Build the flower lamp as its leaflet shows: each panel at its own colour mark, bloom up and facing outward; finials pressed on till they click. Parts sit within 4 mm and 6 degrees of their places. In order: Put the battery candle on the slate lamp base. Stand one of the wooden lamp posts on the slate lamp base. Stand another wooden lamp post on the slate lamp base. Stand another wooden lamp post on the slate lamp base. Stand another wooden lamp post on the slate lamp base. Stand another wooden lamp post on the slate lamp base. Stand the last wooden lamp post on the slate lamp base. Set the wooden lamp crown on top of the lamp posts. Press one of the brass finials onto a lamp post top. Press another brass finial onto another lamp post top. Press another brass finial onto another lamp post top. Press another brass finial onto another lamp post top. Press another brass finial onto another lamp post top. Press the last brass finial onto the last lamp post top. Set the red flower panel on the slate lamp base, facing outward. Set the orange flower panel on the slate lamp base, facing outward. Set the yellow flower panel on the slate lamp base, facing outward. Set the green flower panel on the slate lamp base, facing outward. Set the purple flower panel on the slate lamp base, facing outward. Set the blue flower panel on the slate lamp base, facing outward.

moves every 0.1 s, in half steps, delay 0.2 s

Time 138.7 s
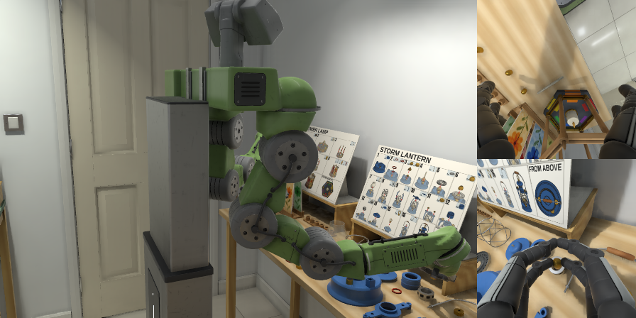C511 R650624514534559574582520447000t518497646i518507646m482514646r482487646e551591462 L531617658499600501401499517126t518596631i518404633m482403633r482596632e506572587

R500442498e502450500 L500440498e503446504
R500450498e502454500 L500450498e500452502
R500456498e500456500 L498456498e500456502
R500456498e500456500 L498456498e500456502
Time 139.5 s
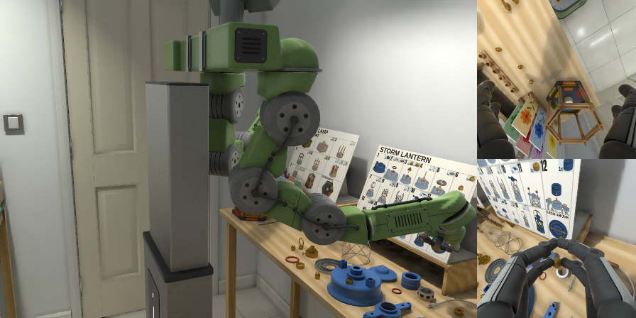C511 R650603514534559574582520447000t518497646i518507646m482514646r482487646e551570462 L531596658499600501401499517126t518596631i518404633m482403633r482596632e506551587

R500456498e502456500 L498456498e500456502
R500458498e500456500 L498458498e500458502
R498460498e500458500 L498460498e500460502
R497468496e500462500 L500468498e500466502
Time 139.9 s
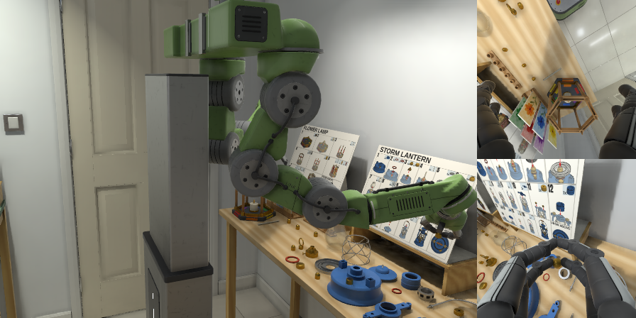C511 R650593514534559574582520447000t518497646i518507646m482514646r482487646e551561462 L531586658499600501401499517126t518596631i518404633m482403633r482596632e506542587

R497480496e500476500 L499480496e500478500
hold
R500498498
hold
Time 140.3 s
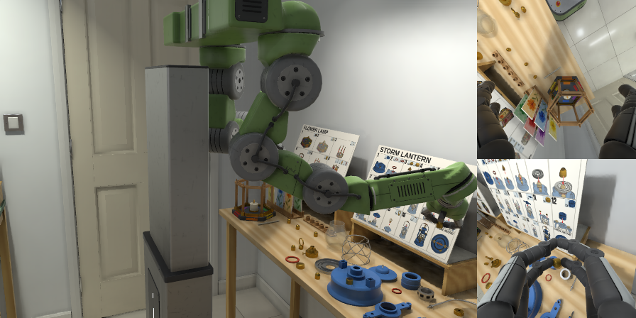C511 R650588514534559574582520447000t518497646i518507646m482514646r482487646e551556462 L531581658499600501401499517126t518596631i518404633m482403633r482596632e506537587

hold
hold
B500501500
B500504500
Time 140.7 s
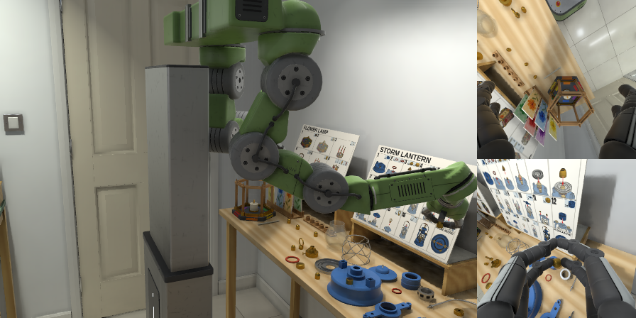C511 R650588514534559574582520447000t518497646i518507646m482514646r482487646e551556462 L531581658499600501401499517126t518596631i518404633m482403633r482596632e506537587

B500509500
B500515500
B500521501
B500527501
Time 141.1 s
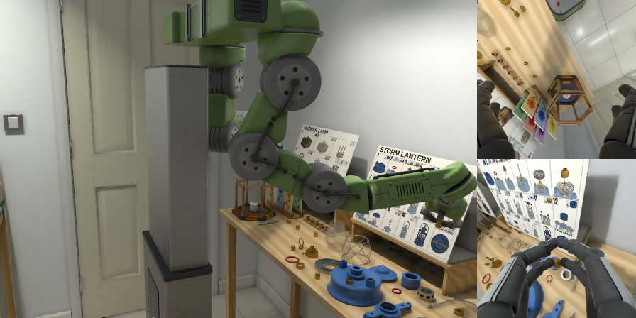C511 R649588517533558574582521447000t518497646i518507646m482514646r482487646e550556465 L530580660499600501401499517126t518596631i518404633m482403633r482596632e504537590

B500532501
B500537500
B499542501
B499546501
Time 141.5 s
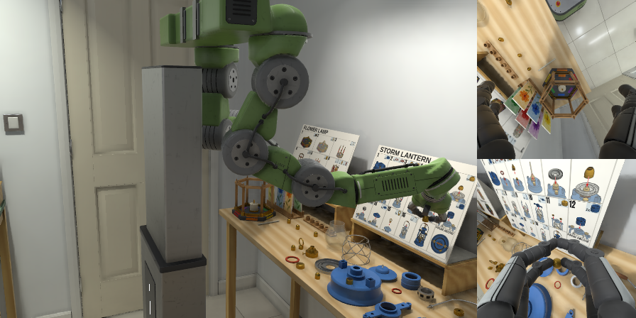C511 R643588530533558574582520447000t518497646i518507646m482514646r482487646e545556477 L524581673499600501401499516126t518596631i518404633m482403633r482596632e499537602

B500549501
B500553501
B500556501
B499559501
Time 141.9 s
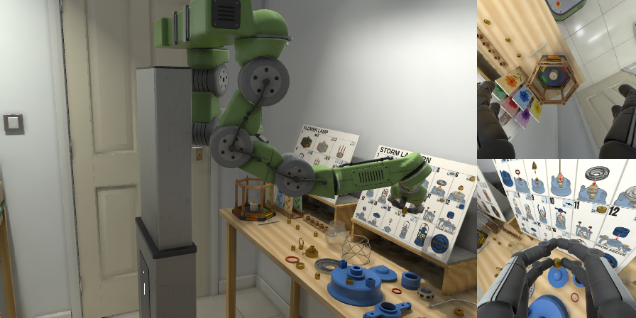C511 R635588549533558574582520447000t518497646i518507646m482514646r482487646e536556496 L515581692499600501401499516126t518596631i518404633m482403633r482596632e490537621

B499561501
B499564501
L496498499 B500565501
B500565501
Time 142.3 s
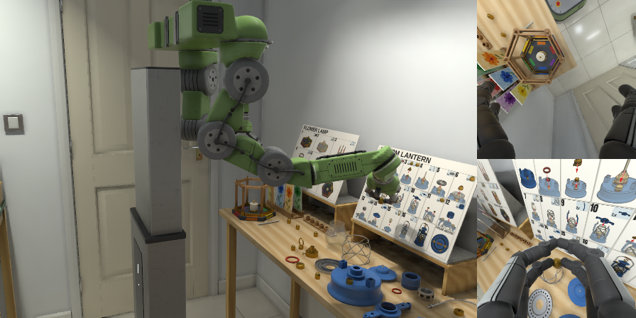C511 R624588573533558574583520447000t518497646i518507646m482514646r482487646e526556520 L504581716499600501401499516126t518596631i518404633m482403633r482596632e479537645

B500565502
B499565502
B499564501
B500563501
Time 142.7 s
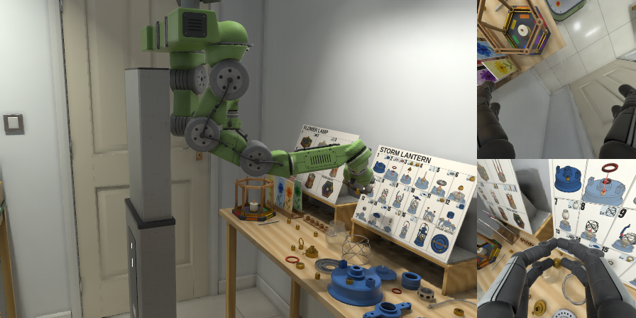C511 R612588600533559574583520448000t518497646i518507646m482514646r482487646e514556546 L491581742499600501401499515126t518596631i518404633m482403633r482596632e467537670

B500561501
B500558501
B499555501
L501496496500500500500 B499552501
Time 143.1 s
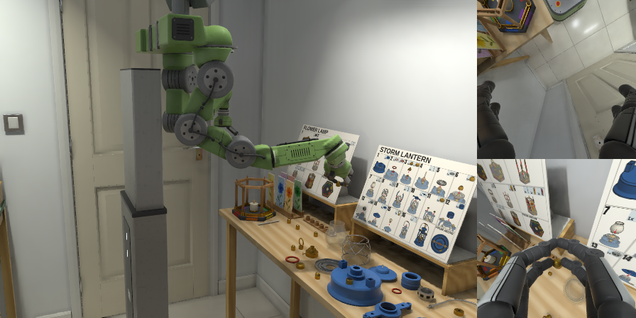C511 R601588624533559574583520448000t518497646i518507646m482514646r482487646e504556569 L480581766499600501401499515126t518596631i518404633m482403633r482596632e456537694

L499496494 B500549501
B500545501
B500540501
B500535501
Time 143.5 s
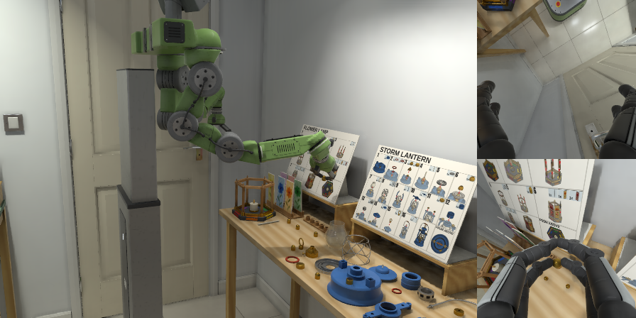C511 R592588643532559574583520448000t518497646i518507646m482514646r482487646e495556589 L470581785499600501401499515126t518596631i518404633m482403633r482596632e447537713

B500530501
B499525500
B500520500
B500514500
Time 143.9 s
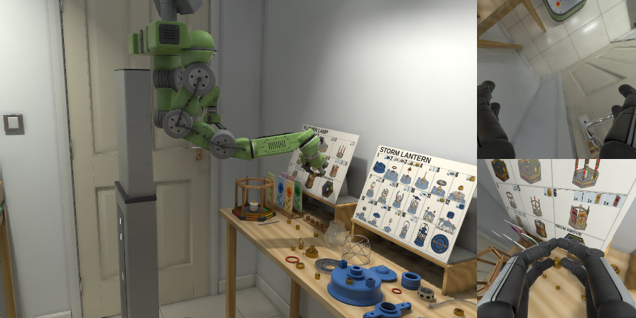C511 R587588656532559574583520448000t518497646i518507646m482514646r482487646e489556601 L464581797499600501401499515126t518596631i518404633m482403633r482596632e441537725

B500508500
hold
hold
hold
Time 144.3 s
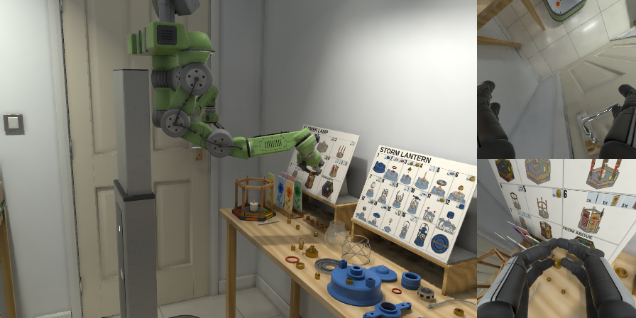C511 R585588659532559574583520448000t518497646i518507646m482514646r482487646e488556605 L463581801499600501401499515126t518596631i518404633m482403633r482596632e439537729

hold
hold
hold
R485500517500492500500
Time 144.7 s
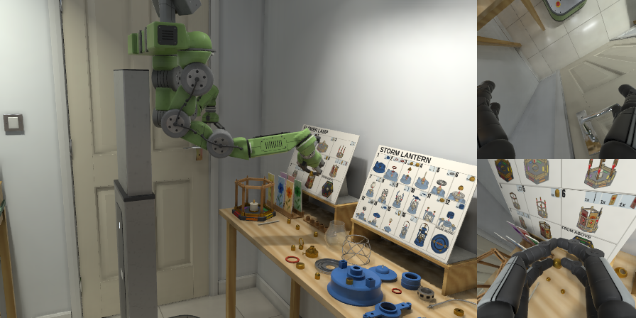C511 R585588659532559574583520448000t518497646i518507646m482514646r482487646e488556604 L463581800499600501401499515126t518596631i518404633m482403633r482596632e439537729

R471504533500480500500
R454508551500470500500
R442512563500462500500
R434516575500458500500
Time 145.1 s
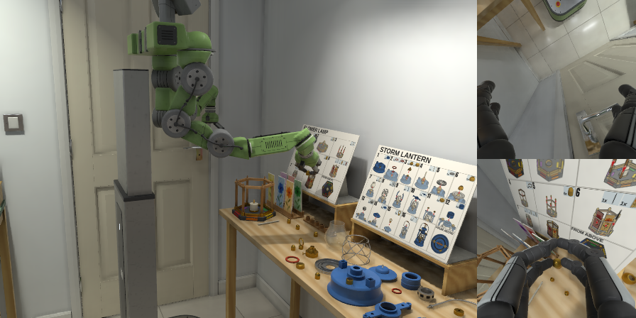C511 R580589666523559578589520459000t518497646i518507646m482514646r482487646e488556606 L463581800499600501401499515126t518596631i518404633m482403633r482596632e439537729

R433516579500456500500
R431518581500454502500
R431520581502454502500
R431520581502454500500
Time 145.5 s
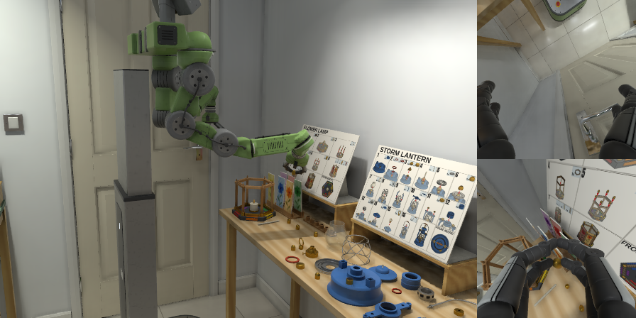C511 R565593683497559581597520489000t518497646i518507646m482514646r482487646e492556610 L463581800499600501401499515126t518596631i518404633m482403633r482596632e439537729

R431518583500456500500
R433514583500456500500
R433512579500456500500
R438512574500458500500
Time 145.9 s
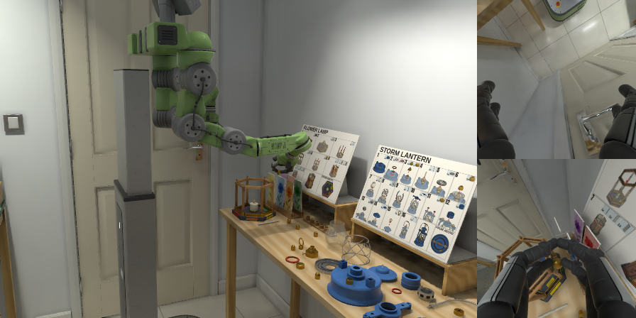C511 R550597702471559576596520521000t518497646i518507646m482514646r482487646e499554619 L463581800499600501401499515126t518596631i518404633m482403633r482596632e439537729

R444514565500464500500
R463518543502476500500
R479522522502488500500
R491516506500496500500
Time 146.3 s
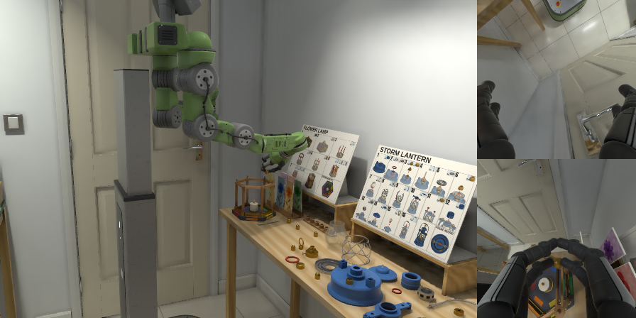C511 R538600716453559566587520545000t518497646i518507646m482514646r482487646e505552629 L463581801499600501401499515126t518596631i518404633m482403633r482596632e439537729

hold
hold
hold
hold
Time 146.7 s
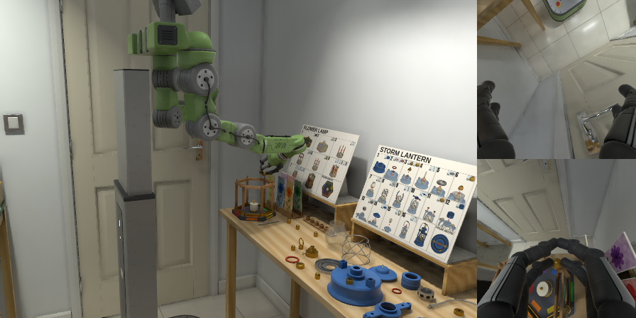C511 R537603717452559565586520546000t518497646i518507646m482514646r482487646e506552631 L463581800499600501401499515126t518596631i518404633m482403633r482596632e439537729

hold
R502498498
R505498495
R505500493
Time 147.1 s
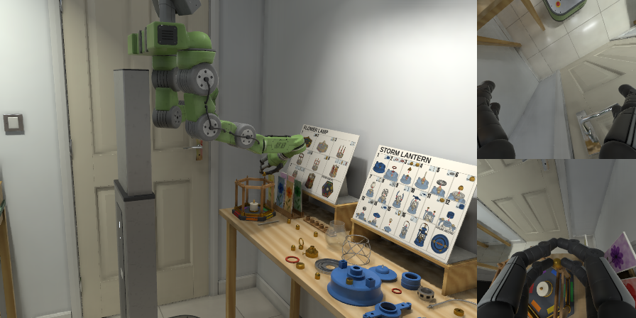C511 R537603717452559565586520546000t518497646i518507646m482514646r482487646e506552631 L463581801499600501401499515126t518596631i518404633m482403633r482596632e439537729

R503504493
R499506496
R498508498
R498508498
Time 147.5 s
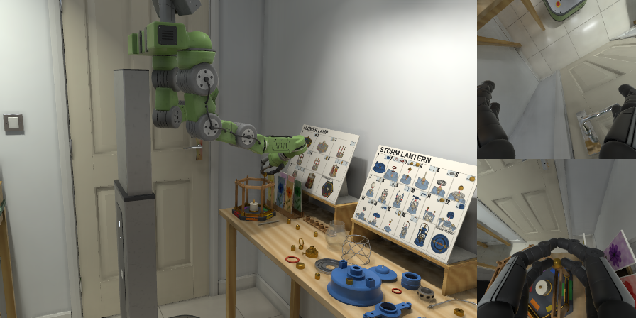C511 R538603717452559565586520546000t518497646i518507646m482514646r482487646e507552631 L463581800499600501401499515126t518596631i518404633m482403633r482596632e439537729

R500508498
R500508498
R499508496
R497506496
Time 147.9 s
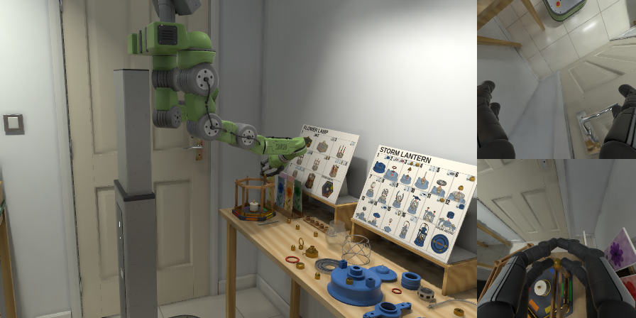C511 R538606717452559565586520546000t518497646i518507646m482514646r482487646e507553631 L463581801499600501401499515126t518596631i518404633m482403633r482596632e439537729

R497504496
hold
hold
Rr500516493
Rt500504497i500491495m500489496r500510496
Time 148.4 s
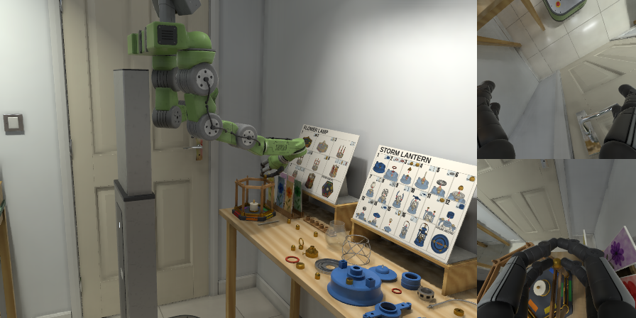C511 R538606717452559565587520546000t518497646i518507646m482513646r482487646e507553631 L463581801499600501401499515126t518596631i518404633m482403633r482596632e439537729

Rt500491500i500505499m500501499r500499499
Rt500482501i500515501m500508501r500491501
Rt500483501i500516502m500510501r500491501
Rm500509501r500492501
Ri500505500m500504500r500496500
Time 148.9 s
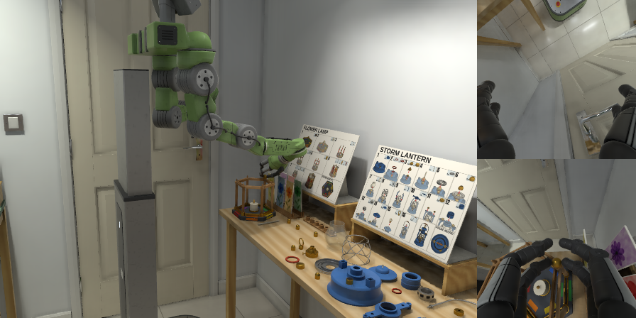C511 R538607717452559565586520546022t518481647i518518646m482519646r482480646e507553631 L463581801499600501401499515126t518596631i518404633m482403633r482596632e439537729

Rm500501500r500499500
R499494496
R498476498
R498460498
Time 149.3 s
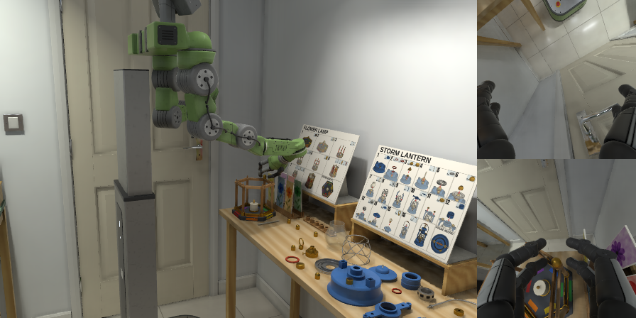C511 R538606717452559565586520546030t518477647i518523646m482523647r482477646e507553631 L463581801499600501401499515126t518596631i518404633m482403633r482596632e439537729

R501458494498500500500
R505470485494502501500
R513484469482506501500
R522500451470510503500
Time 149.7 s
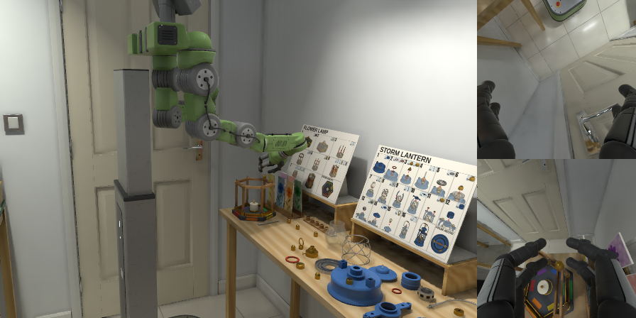C511 R539599716452560564587521545030t518477647i518523646m482523647r482477646e506551630 L463581801499600501401499515126t518596631i518404633m482403633r482596632e439537729

R533512431462514503500
R538518416460516501500
R540522406461518499500
R540524404461518499500
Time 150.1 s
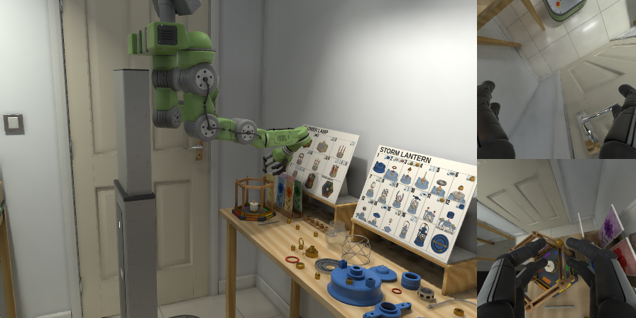C511 R545602703457574552590532529030t518477647i518523646m482523647r482477646e507547628 L463581801499600501401499515126t518596631i518404633m482403633r482596632e439537729

R538524404461520497500
R538522406458522493500
R536526406458524493500e500500488
R536528406458524491500e502504489
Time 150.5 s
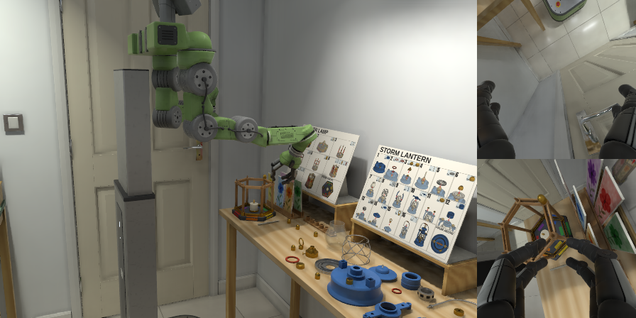C511 R554608683466587535594535506030t518477647i518523646m482523647r482477646e507545623 L463581800499600501401499515126t518596631i518404633m482403633r482596632e439537729

R537532408459526489500e500508490
R535542413459526487500
R531564423456530483500
R528578438456532479500
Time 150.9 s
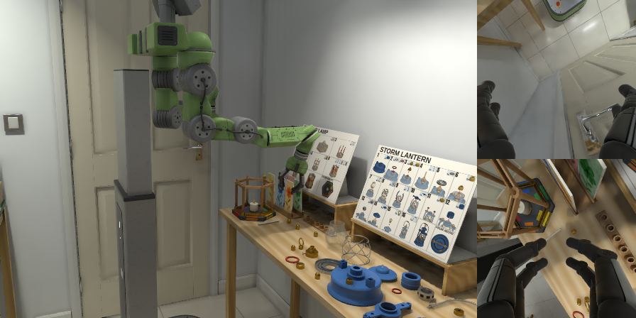C511 R563616663476596513594526478030t518477647i518523646m482523647r482477646e507546621 L463581800499600501401499515126t518596631i518404633m482403633r482596632e439537729

R520586454462530480500
R515584467470524481500
R509568480479514485500
R504548489488508490500
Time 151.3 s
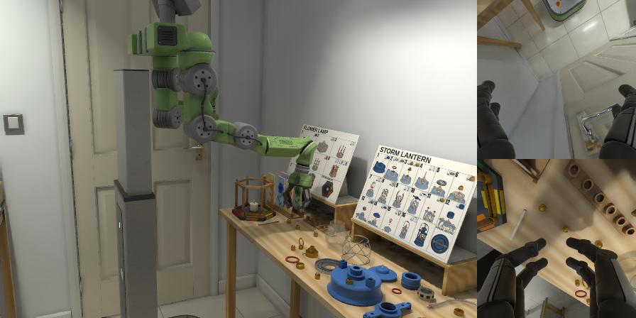C511 R568633652488599490589506454030t518477647i518523646m482523647r482477646e508553623 L463581800499600501401499515126t518596631i518404633m482403633r482596632e439537729

R501524494
hold
R498500498
hold
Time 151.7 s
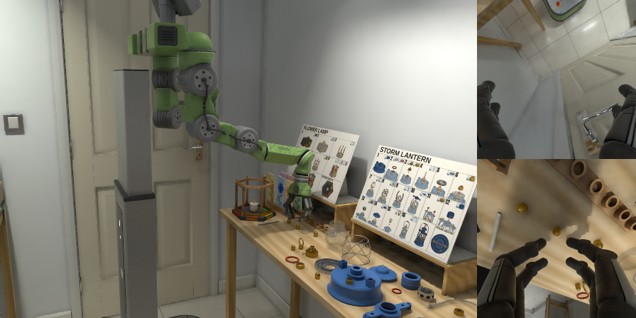C511 R569640650492599485587500451030t518477647i518523646m482523647r482477646e508555624 L463581801499600501401499515126t518596631i518404633m482403633r482596632e439537729

R500502498
R500516498
R499530496500500498500
R499534496
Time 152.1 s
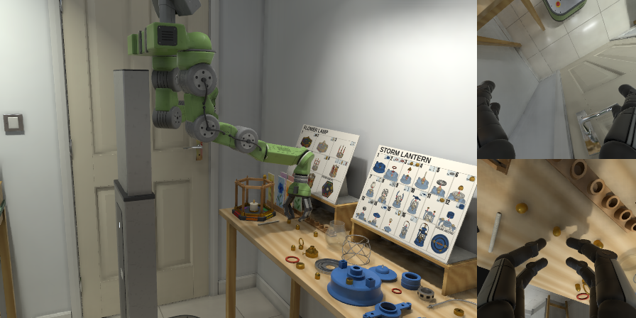C511 R569641651492599485587499451030t518477647i518523646m482523647r482477646e508555624 L463581800499600501401499515126t518596631i518404633m482403633r482596632e439537729

R499530496
R499526496
R498520498
R500510500
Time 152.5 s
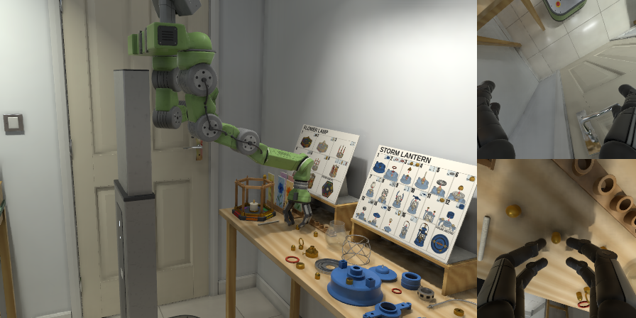C511 R569648650493599484587499451030t518477647i518523646m482523647r482477646e510557625 L463581801499600501401499515126t518596631i518404633m482403633r482596632e439537729

hold
R500498498
hold
Rt500503500i500498500m500497500r500502500
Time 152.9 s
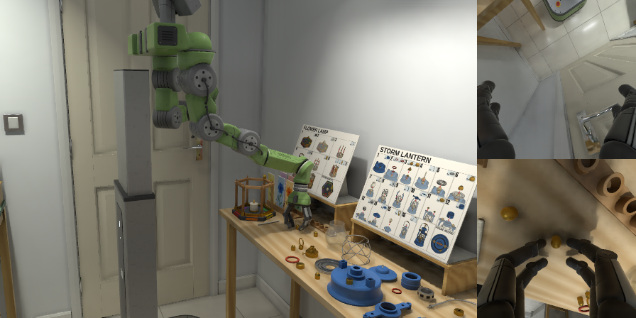C511 R569649650493599485587499451030t518477647i518523646m482523647r482477646e510557625 L463581801499600501401499515126t518596631i518404633m482403633r482596632e439537729

Rt500505500i500495500m500495500r500505500
Rt500505500m500495500
Rt500505500i500495500m500495500r500505500
Rt500505500i500495500m500495500r500505500
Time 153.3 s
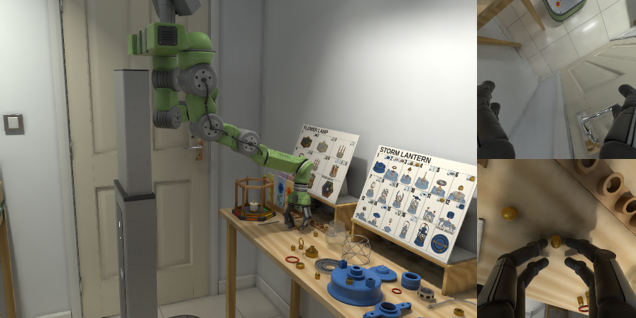C511 R569649650493599485587498451022t518481647i518520646m482519647r482481646e510557625 L463581800499600501401499515126t518596631i518404633m482403633r482596632e439537729

Rt500505500i500495500m500495500r500505500
Rt500505500i500495500m500495500r500505500
Rt500499500i500501500m500495500r500505500
Rt500499500m500495500r500505500
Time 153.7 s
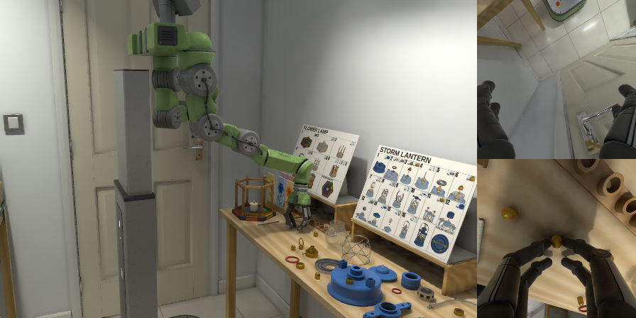C511 R569649650493599485587498451014t518486647i518516647m482514647r482486647e510557625 L463581801499600501401499515126t518596631i518404633m482403633r482596632e439537729

Ri500500499m500495500r500505500
Rm500495500r500505500
Rm500495500r500505500
Rt500505498i500495499m500496498r500504498
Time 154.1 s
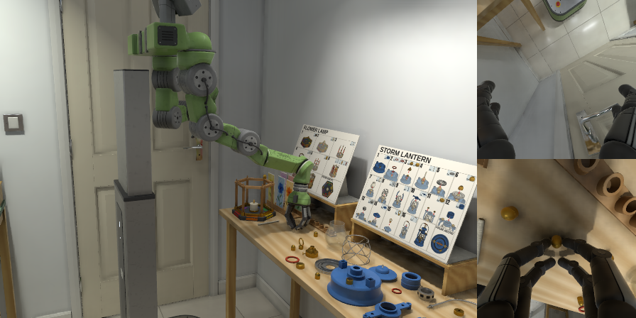C511 R569649650493599485587498451016t518485647i518517646m482508647r482492647e510557625 L463581800499600501401499515126t518596631i518404633m482403633r482596632e439537729

Rt500510497i500488496m500490495r500510495
Rt500514495i500482493m500483491r500516491
Rt500513494i500481492m500483491r500517491
hold
